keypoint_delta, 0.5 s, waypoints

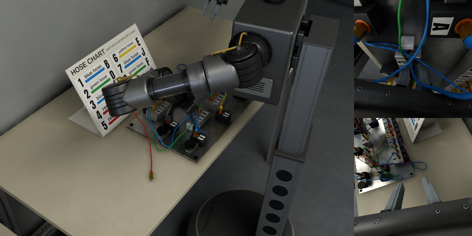R 152 988 1794, -38 82 -43, -75 0 66, 40. L 77 1168 1327, 39 86 33, -65 0 76, 13. Base. Camera 1232, 1 67 74, 100 -1 0

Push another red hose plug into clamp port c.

R499500501499500499499501499 L501498501507502487490502507
